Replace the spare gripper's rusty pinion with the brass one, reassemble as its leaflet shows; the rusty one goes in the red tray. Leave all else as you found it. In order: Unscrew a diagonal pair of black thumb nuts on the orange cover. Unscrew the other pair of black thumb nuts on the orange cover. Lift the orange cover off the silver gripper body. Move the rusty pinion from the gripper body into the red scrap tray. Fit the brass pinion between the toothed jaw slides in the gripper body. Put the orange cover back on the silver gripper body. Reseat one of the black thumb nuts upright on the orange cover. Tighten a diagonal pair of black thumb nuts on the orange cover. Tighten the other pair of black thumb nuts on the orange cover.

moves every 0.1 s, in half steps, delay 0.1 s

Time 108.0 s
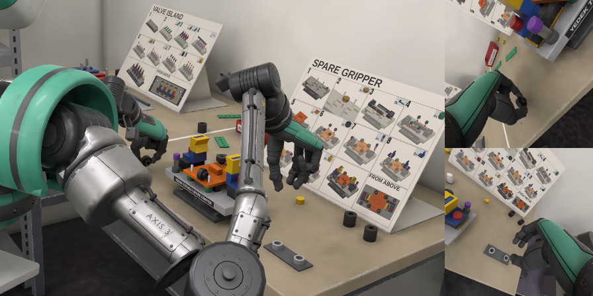C521 R535607494500600500581500558019t515530624i524564625m506564625r490540566l478539559e507607409 L464639583483593534410500456010t515471624i516438625m506456563r490458556l478458551e365593563

hold
L500500500498500498500
L498502502489500494500
L497506505480500491500
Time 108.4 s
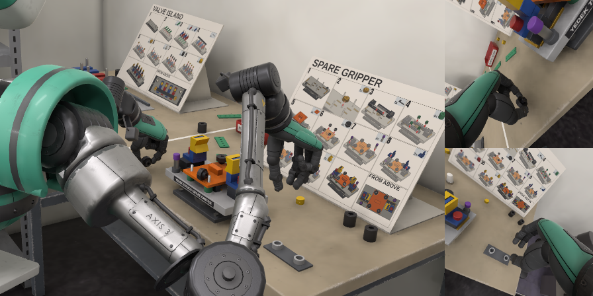C521 R535607494500600500581500558019t515530624i524564625m506564625r490540566l478539559e507607409 L464640583485594531410500456010t517472624i516438625m506455563r490457556l478458551e364593563

L497508505483500493500t500486496
L498508502
L500508500
L500506498
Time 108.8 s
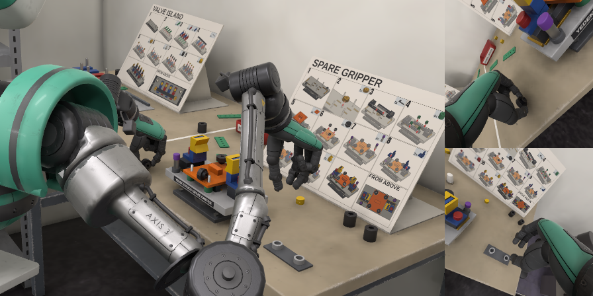C521 R535607494500600500581500558019t515530624i524564625m506564625r490540566l478539559e507607409 L464642584488597523410500456010t516471624i516438625m506455563r490457556l478458551e362595562

L500504498
L500504500
L500504500
L500500500
hold
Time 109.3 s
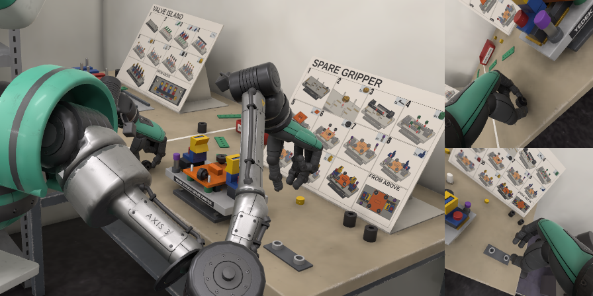C521 R535607494500600500581500558019t515530624i524564625m506564625r490540566l478539559e507607409 L464642583488597523410500456010t515471624i516438625m506455563r490457556l478458551e362595562

hold
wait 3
Lt501489497i501511497
Lt501495499i501505499
Lt500501500i500499500
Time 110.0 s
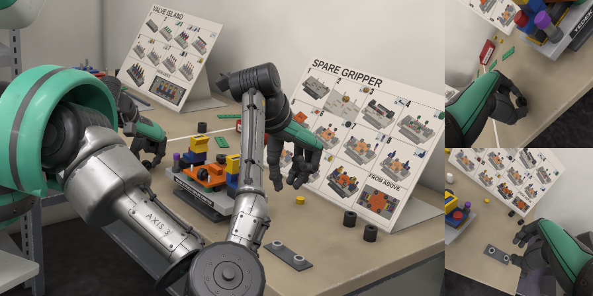C521 R535607494500600500581500558019t515530624i524564625m506564625r490540566l478539559e507607409 L464642583488597523410500456011t515472624i515437625m506455563r490457556l478458551e362595562

Lt500501500
Lt500502500i500498500
Lt500502500i500498500
Lt500504500i500495500
Lt500504500i500494500m500501505r500502504l500500503
Lm500501506r500501504l501502505
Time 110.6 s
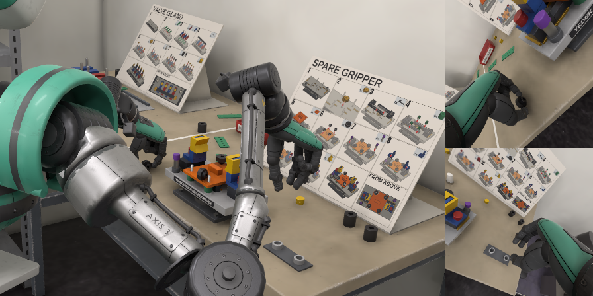C521 R535607494500600500581500558019t515530624i524564625m506564625r490540566l478539559e507607409 L464642583488597523410500456017t515476624i515432625m506455563r490457556l478458551e362595562

Lt500501500m500500506r500503504l501503504
Lm500500506r500501505l501502504
Lm500501505r500501505l500501503
Lr500499503l500500502
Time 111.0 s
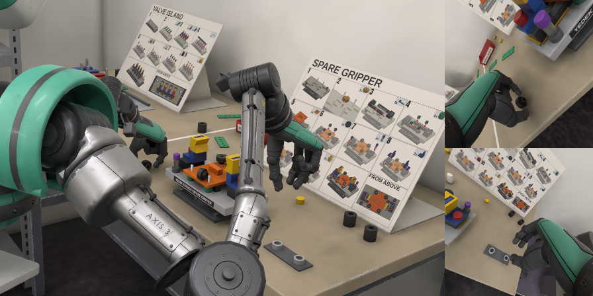C521 R535607494500600500581500558019t515530624i524564625m506564625r490540566l478539559e507607409 L464642583488597523410500456020t515478624i516429625m506456571r490460563l479461557e362595562

Lr500500502l500500502
Lm500500501
hold
L498496502489498494500
L497494505477494486500
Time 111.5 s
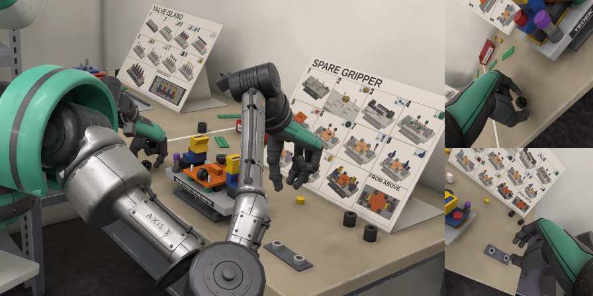C521 R535607494500600500581500558019t515530624i524564625m506564625r490540566l478539559e507607409 L464642583489597522410500456020t515478624i516429625m506457574r490460566l479461559e362595562

L495494505471492483500
L493496505469494483500
L495496507469494483500
L495496507469494483500
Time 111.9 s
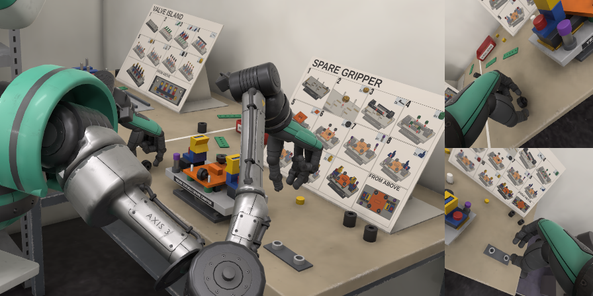C521 R535607494500600500581500558019t515530624i524564625m506564625r490540566l478539559e507607409 L464641584500600501413501451020t515478624i516429625m506457574r490460566l479461559e357598562

L495498505466494481500
L495500505466496481500
L495502507468498481500
L497504507470500481500
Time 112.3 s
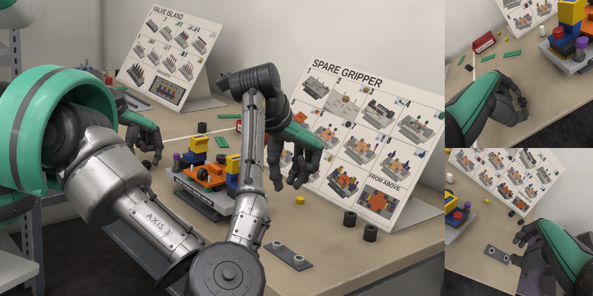C521 R535607494500600500581500558019t515530624i524564625m506564625r490540566l478539559e507607409 L463641584514596477415500448020t515478624i516429625m506457574r490460566l479461559e353602561

L497506505468500481500
L495504505468500481500
L495504507468500481500
L497504507470500481500
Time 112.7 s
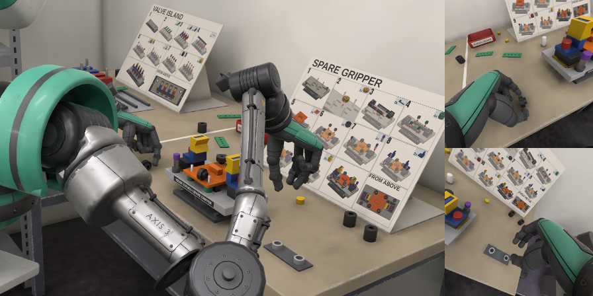C521 R535607494500600500581500558019t515530624i524564625m506564625r490540566l478539559e507607409 L463642584527586456415500448020t515478624i516429625m506457574r490460566l479461559e352607559

L498504502480500487500
hold
hold
Lt500499500i499501500
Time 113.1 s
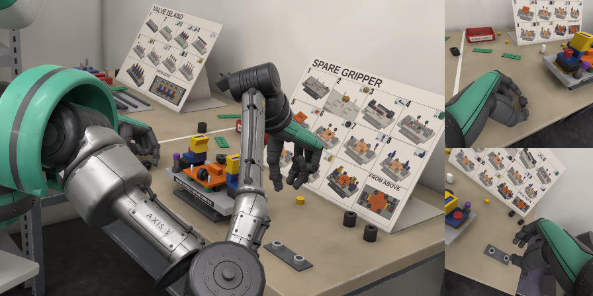C521 R535607494500600500581500558019t515530624i524564625m506564625r490540566l478539559e507607409 L463642584533578446415500448020t515478624i516429625m506457574r490460566l479461559e352609557

L500500500t500495500i499505500
hold
Lt500496500i500505500
Lt500496500i501506500
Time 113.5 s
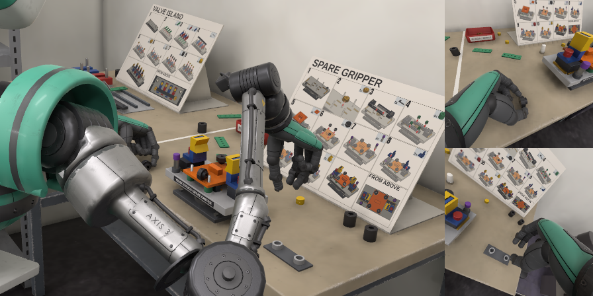C521 R535607494500600500581500558019t515530624i524564625m506564625r490540566l478539559e507607409 L463642584533578446415500448013t515473624i515433626m507457574r490460566l479461559e352609557

Lt500496500i501506500
Lt500499500i500501500
Lt500496499i500505498
L500498498t500490497i501511496m500500497r500500497l500500498
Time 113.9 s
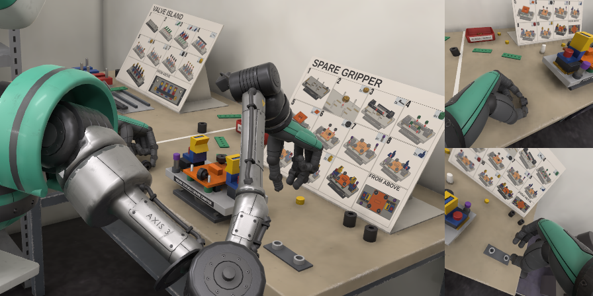C521 R535607494500600500581500558019t515530624i524564625m506564625r490540566l478539559e507607409 L463642584533578446415500448011t515472625i515436626m507457574r490460566l479461559e352609557

L502486498t501486496i502515495l501500497
L502474498502502500500i502513496m500500497r500500497e497484509
L503466493512508498500t501486496i502513496m500500497r500500497l501499497
L504468487522516496500m500500497r500500497
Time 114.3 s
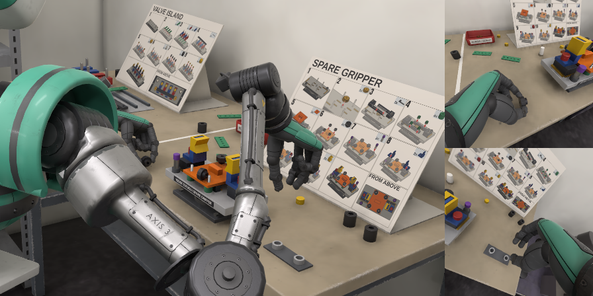C521 R535607494500600500581500558019t515530624i524564625m506564625r490540566l478539559e507607409 L463638584532580449413503450009t515471624i515437625m507456570r490460562l479461556e352607559

L505470483527520493500m500500497r500500497l500500498
L505470483529520493500m500500497r500500497l500500498
L505470483529520493500
L505472483530520495500m500500497r500499498l500499498
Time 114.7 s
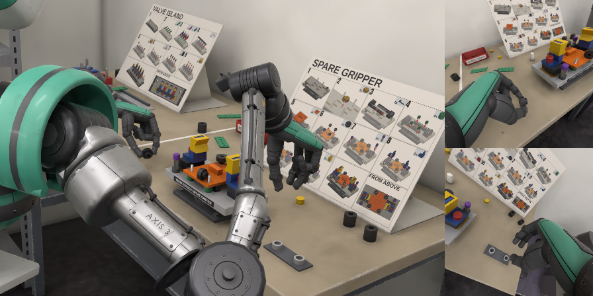C521 R535607494500600500581500558019t515530624i524564625m506564625r490540566l478539559e507607409 L464632581529588462407516465009t515471624i515437625m507456567r491460559l479460553e351605559

L505472483530520495500
L505472483529520493500t502486496m500500497r499499499l500499498
L505472483529522493500
L507474481530522495500m500499498r499499499l500499499
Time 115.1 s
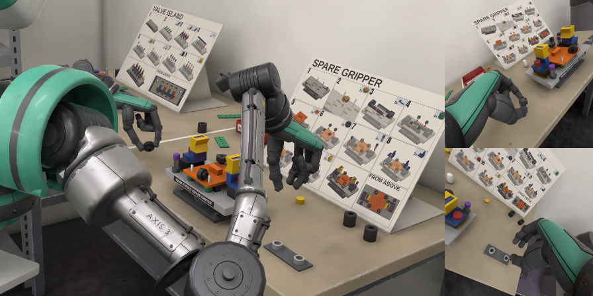C521 R535607494500600500581500558019t515530624i524564625m506564625r490540566l478539559e507607409 L465626578529593478405525484009t515471624i515437625m507456563r490459557l478459551e350603560

L509476478530520495500
L508480474529520493500
L510484474527520493500r500498499
L512486472527520493500
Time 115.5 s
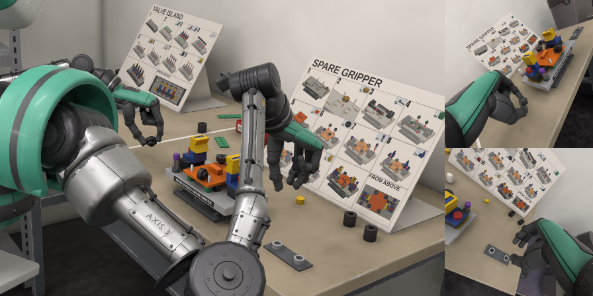C521 R535607494500600500581500558019t515530624i524564625m506564625r490540566l478539559e507607409 L467622573530595494405531505010t516471624i515437625m507455562r490458556l478458551e351602561

L512486472529520493500e501490504
L512488472529520493500
L512488472530520495500
L511488470530520495500
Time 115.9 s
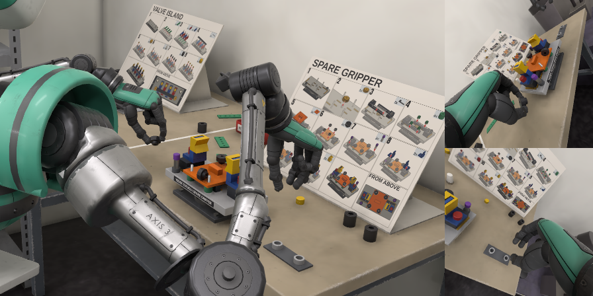C521 R535607494500600500581500558019t515530624i524564625m506564625r490540566l478539559e507607409 L470619568535593510409531526010t516471624i515437625m507455562r490457556l478458551e351601561

L511488470529520493500
L510488472529520493500
L510488472530520495500
L512488472530520495500
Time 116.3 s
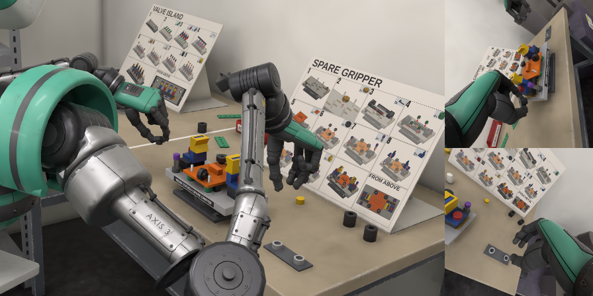C521 R535607494500600500581500558019t515530624i524564625m506564625r490540566l478539559e507607409 L473617562541588524415527546010t516471624i515437625m507455562r490457556l478458551e352600562

L512488472529520493500
L512488472527522493500
L514490471527520493500
L519494468530520495500
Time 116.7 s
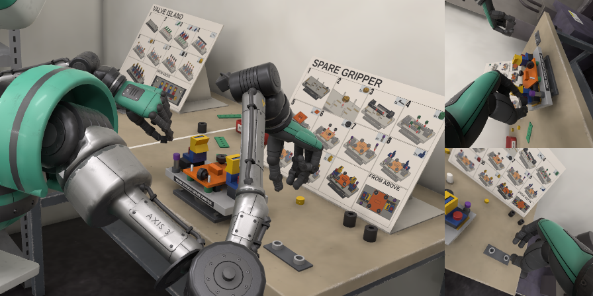C521 R535607494500600500581500558019t515530624i524564625m506564625r490540566l478539559e507607409 L476614557550579535425519563010t516471624i515437625m507455562r490457556l478458551e354599562

L534498462530520495500
L548500458529520493500
L556504456529520493500
L552508461527520493500
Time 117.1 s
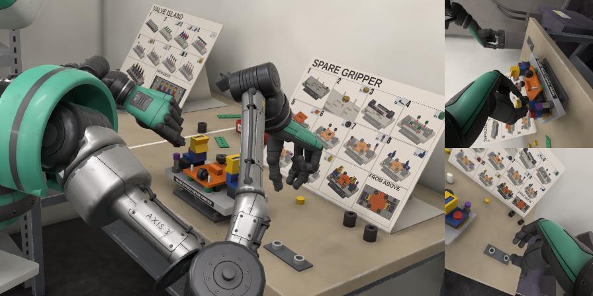C521 R535607494500600500581500558019t515530624i524564625m506564625r490540566l478539559e507607409 L486614549559568543436506577010t516471624i515437625m507455562r490457556l478458551e363598561

L536520472520514497500
L516526485
L503520495
L500506500500500498500
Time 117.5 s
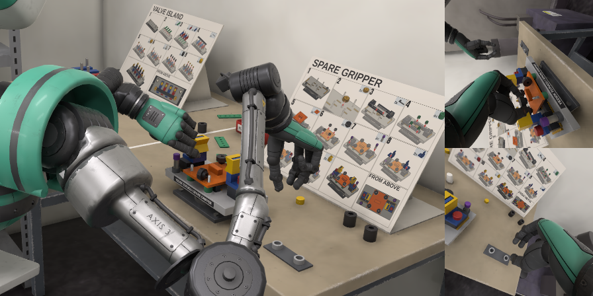C521 R535607494500600500581500558019t515530624i524564625m506564625r490540566l478539559e507607409 L491618545562563546441500581010t516471624i515437625m507455562r490457556l478458551e367600560

L500500500
hold
L500502500
L500508498502500500500
L499514496504500497500
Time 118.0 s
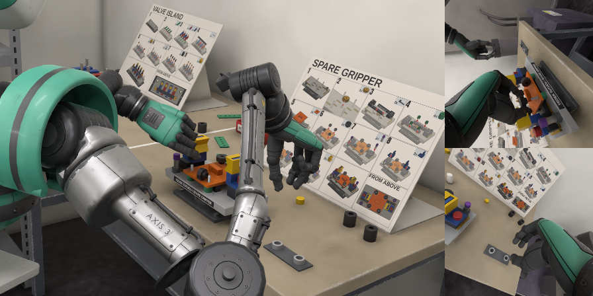C521 R535607494500600500581500558019t515530624i524564625m506564625r490540566l478539559e507607409 L491618545563563545441501581010t516471624i515437625m507455562r490457556l478458551e367600560

L497512496
hold
hold
hold
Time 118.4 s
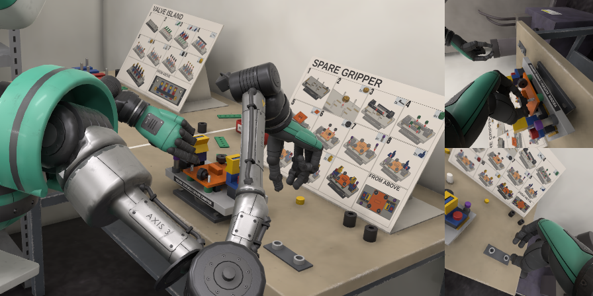C521 R535607494500600500581500558019t515530624i524564625m506564625r490540566l478539559e507607409 L491620544564562546441500581010t516471624i515437625m507455562r490457556l478458551e366602559

L500500500
L498502500498500500500t500486496
L498504500
L498506500
L500508500
L500508500
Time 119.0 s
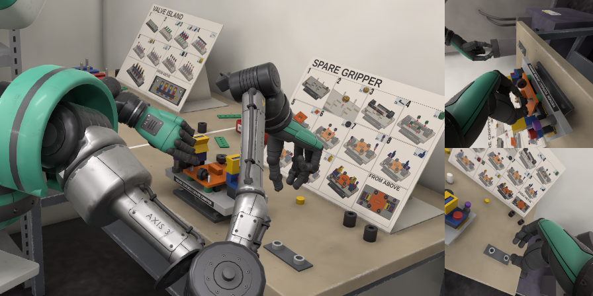C521 R535607494500600500581500558019t515530624i524564625m506564625r490540566l478539559e507607409 L490621545564562546441501581009t515471624i515437625m507455562r490457556l478458551e366602559

L500508500
L500506500
L500506500
L500506500
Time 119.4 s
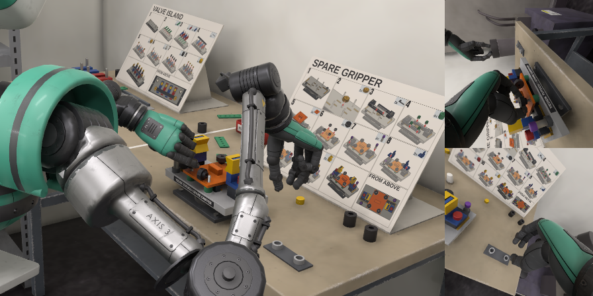C521 R535607494500600500581500558019t515530624i524564625m506564625r490540566l478539559e507607409 L491623545564562546441501581009t515471624i515437625m507455562r490457556l478458551e366603559

hold
L498502500
L498502500
L498498498
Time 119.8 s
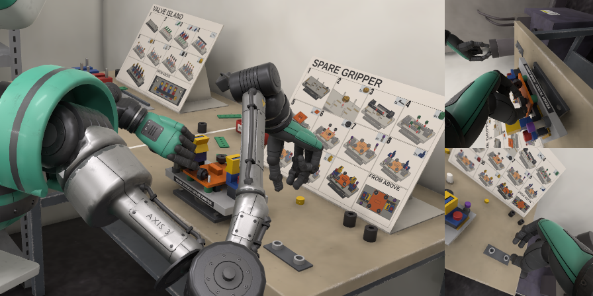C521 R535607494500600500581500558019t515530624i524564625m506564625r490540566l478539559e507607409 L491624545564562546441501581009t515471624i515437625m507455562r490457556l478458551e366603559

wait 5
Lt501492498i501507498
Lt500499500i500501500
Lt500501500i500499500
Lt500502500i500499500
Lt500502500i500498500
Lt500502500i500498500
Lt500503500i500497500
Li500497500m500501505r500502503l500502504
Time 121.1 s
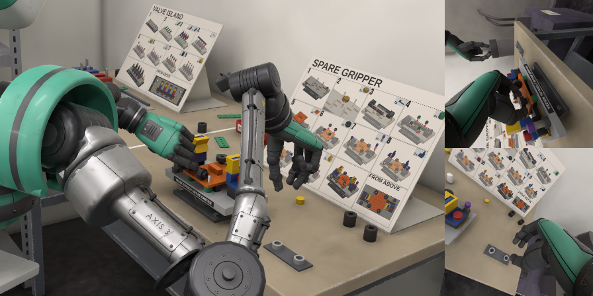C521 R535607494500600500581500558019t515530624i524564625m506564625r490540566l478539559e507607409 L490624544564562546441501581015t515474624i515433625m507455562r490457556l478458551e366603559

Li500497500m500501506r500501503l500501503
Lm500500506r500502506l501502506
Lm499500506r500501503l500500503
Lm499500506r500500502l500500503
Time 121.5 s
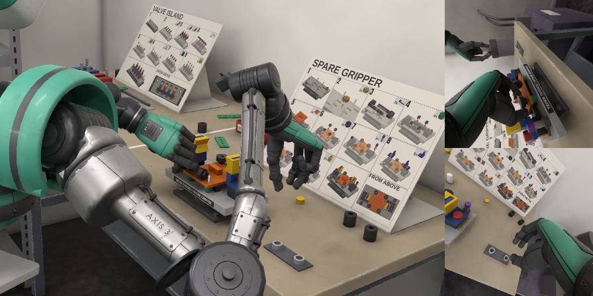C521 R535607494500600500581500558019t515530624i524564625m506564625r490540566l478539559e507607409 L490624545564562546441501581018t515476624i515430625m507456569r490459561l478460556e366603559

Lm500501504r500500502l500500502
Lm500500502
Lr500500502
L500494500t501502500i500499500r500500502l501500501
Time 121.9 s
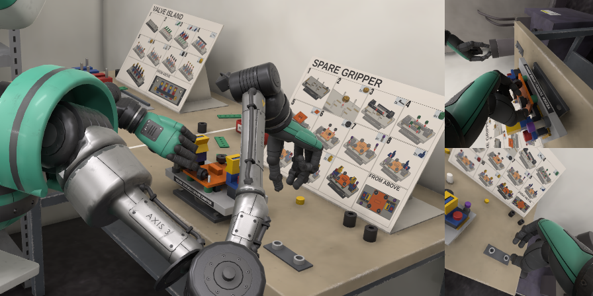C521 R535607494500600500581500558019t515530624i524564625m506564625r490540566l478539559e507607409 L490624545564562546441501581018t515476624i515430625m506457574r490459563l478460558e366603559

L500480500
L500468498496498499500t500502500i500499500
L499464496490492500500r500501501l500501501
L497466492484486501500
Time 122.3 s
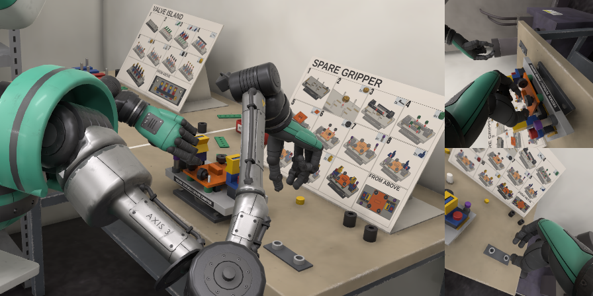C521 R535607494500600500581500558019t515530624i524564625m506564625r490540566l478539559e507607409 L490619544563563545439504579021t515478624i515428625m506457574r490459565l479461559e366602559

L496468490478482500500
L496470490473478498500
L496472490471476499500
L498476490472476501500
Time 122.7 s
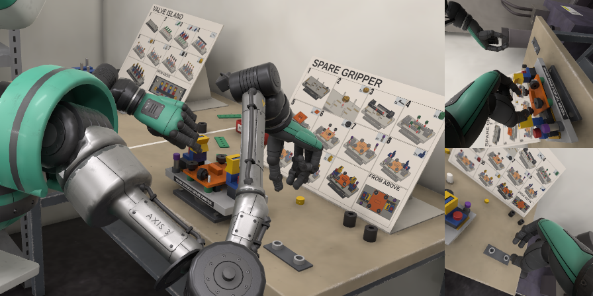C521 R535607494500600500581500558019t515530624i524564625m506564625r490540566l478539559e507607409 L489612542556571542428518567021t515478624i515428625m506457574r490460566l478461560e368603558

L503486493474476500500
L505494495474476500500
L505496495472476501500
L506496497472476501500
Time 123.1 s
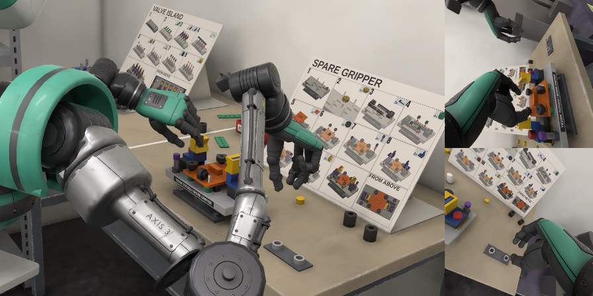C521 R535607494500600500581500558019t515530624i524564625m506564625r490540566l478539559e507607409 L490611541549580536417529548021t515478624i515428625m506457574r490460566l478461560e371607556

L508496497473476498500
L505498495473476498500
L505498495474476500500
L505498495474476500500
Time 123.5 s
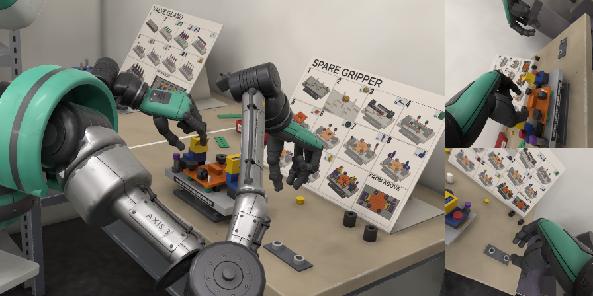C521 R535607494500600500581500558019t515530624i524564625m506564625r490540566l478539559e507607409 L491610540543586527411537526021t515478624i515428625m506457574r490460566l478461560e374611553

L506496497472476501500
L506498497472476501500
L506498497474476500500
L506498497473476498500
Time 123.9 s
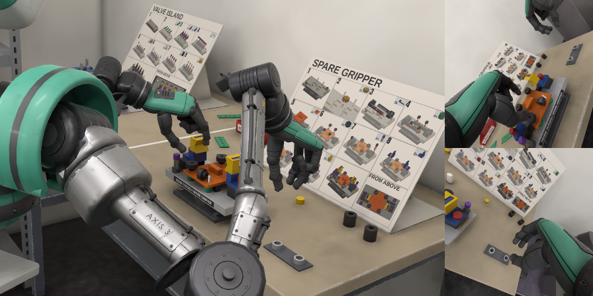C521 R535607494500600500581500558019t515530624i524564625m506564625r490540566l478539559e507607409 L492610539539591516408540501021t515478624i515428625m506457574r490460566l478461560e377614549

L506498497473478498500
L506498497474476500500
L505498495472476501500
L506498497472476501500
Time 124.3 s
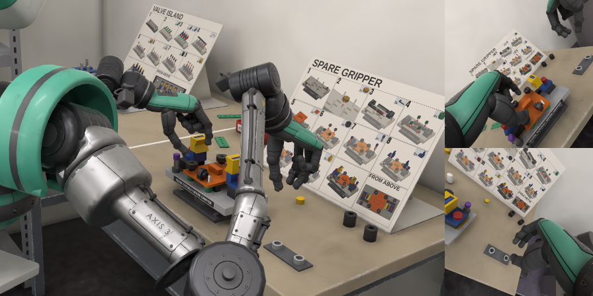C521 R535607494500600500581500558019t515530624i524564625m506564625r490540566l478539559e507607409 L493610537538592504410538477021t515478624i515428625m506457574r490460566l478461560e381617545

L506498497474476500500
L506500497474476500500e513502490
L504498497474476500500e508492501
L504498497474476500500e506486509
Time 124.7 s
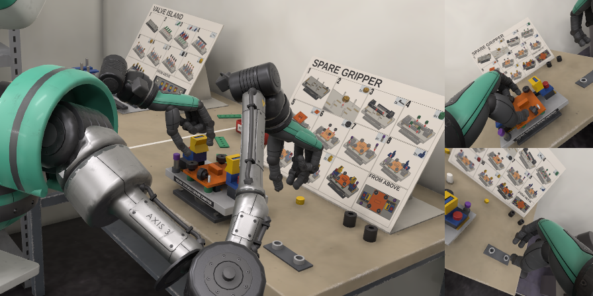C521 R535607494500600500581500558019t515530624i524564625m506564625r490540566l478539559e507607409 L495610536538592492417531454021t515478624i515428625m506457574r490460566l478461560e384617543

L504500497472478501500e504486510
L504504499471478499500e502488510
L504506501471476499500e500488510
L502510502472476501500e501494504
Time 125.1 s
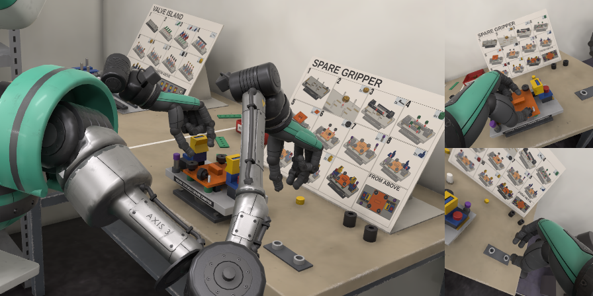C521 R535607494500600500581500558019t515530624i524564625m506564625r490540566l478539559e507607410 L496610536541589479426519435021t515478624i515428625m506457574r490460566l478461560e384615545

L502510502474476500500e504498499
L502510502474476500500e502496502
L503510504474476500500e502496502
L501508504478482500500e501502496
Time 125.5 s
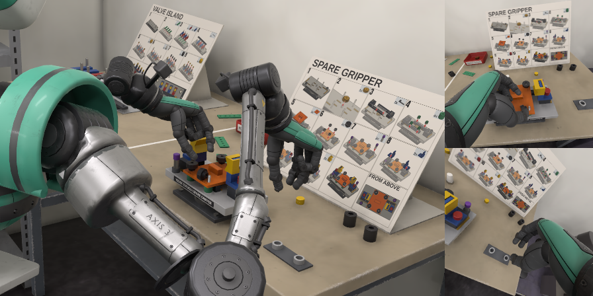C521 R535607494500600500581500558019t515530624i524564625m506564625r490540566l478539559e507607410 L497613536546584470440505420021t515478624i515428625m506457574r490460566l478461560e385614545

L500504500488490500500e501504496
hold
hold
hold
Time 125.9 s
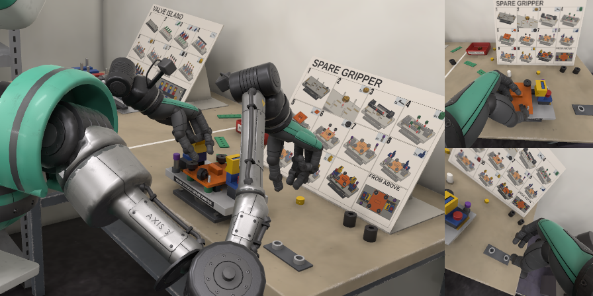C521 R535607494500600500581500558019t515530624i524564625m506564625r490540566l478539559e507607409 L497613536547582468443500418021t515478624i515428625m506457574r490460566l478461560e385614545

L500516500500502500500
L500532500
L500540500500502500500
L500538500
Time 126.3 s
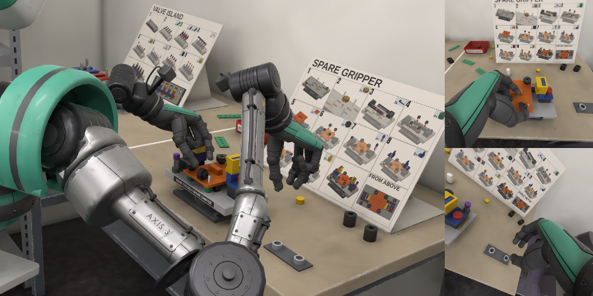C521 R535607494500600500581500558019t515530624i524564625m506564625r490540566l478539559e507607409 L497619536547582467442500418021t515478624i515428625m506457574r490460566l478461560e383617544

L500534500
L500526500
L500514500
hold
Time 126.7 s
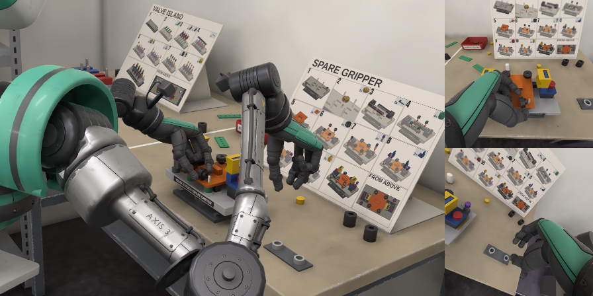C521 R535607494500600500581500558019t515530624i524564625m506564625r490540566l478539559e507607409 L497624536547582467442500418021t515478624i515428625m506457574r490460566l478461560e382619543

hold
Lt500497500i500503500
Lt500495500i500505500
Li500505500
Lt500496500i500505500
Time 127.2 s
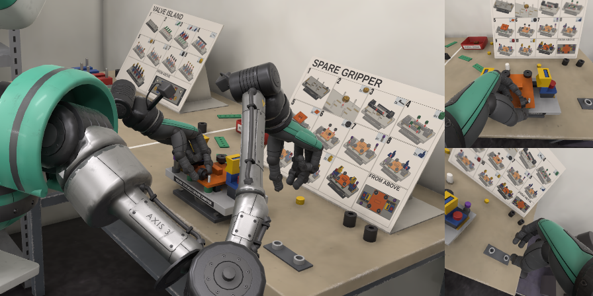C521 R535607494500600500581500558019t515530624i524564625m506564625r490540566l478539559e507607409 L497624536547582467442500418015t515474624i515432626m506457574r490460566l478461560e382619543

Lt500496500i500505500
Lt500496500i500506500
Lt500501500i500504500
Lt500496499i500506498l501499499
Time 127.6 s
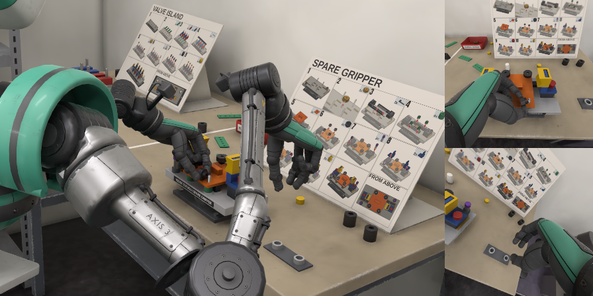C521 R535607494500600500581500558019t515530624i524564625m506564625r490540566l478539559e507607409 L497624536547582467442500418011t515472625i515436626m506457574r490460566l478461560e382619543

Lt501490497i502510496m500500497r500500497l501500497
Lt501492498i501505498l501500497
Lt501491498i501506498m500500497r500500497l501500497
Lt501491498i501508498m500500497r500500497l501500497
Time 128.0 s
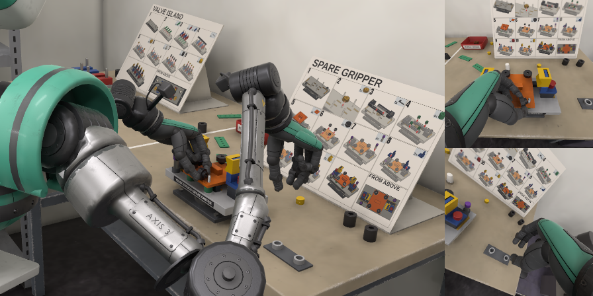C521 R535607494500600500581500558019t515530624i524564625m506564625r490540566l478539559e507607409 L497624536547582467442500418010t515472624i516437625m506456571r490460563l479461556e382619543

Li501509498m500500497
Lt501491498m500500497r500500497l500500498
Lm500500497r500499497l500500498
Lm500500497l500499498
Lt500494499i500505499m500500497r500499498
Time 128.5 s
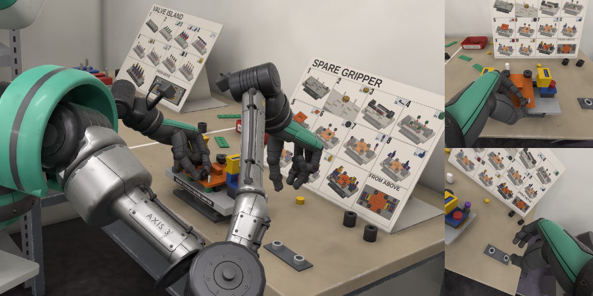C521 R535607494500600500581500558019t515530624i524564625m506564625r490540566l478539559e507607409 L497624536547582467442500418010t515472624i516437625m506456566r490460559l479461553e382619543

L500496500m500499498r500499499l500499499
L500488500r500498499l500499499
L500478500i501506498l500499500
L500472498
